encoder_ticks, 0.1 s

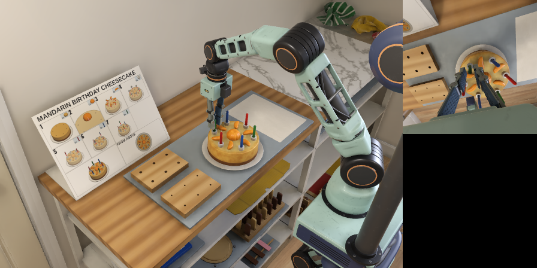R joints -26 32 -36 95 22 59 -16, 540 -2 133, 0 0 -100, -1 -100 0, 23. Torso joints 380. Base. Camera -165 855 1016, 51 -57 -65, -74 -67 1
1750,2415,1637,3134,2293,2724,1863,23,380,0,0,2048

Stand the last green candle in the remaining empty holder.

1749,2412,1636,3133,2291,2728,1864,23,380,0,0,2048
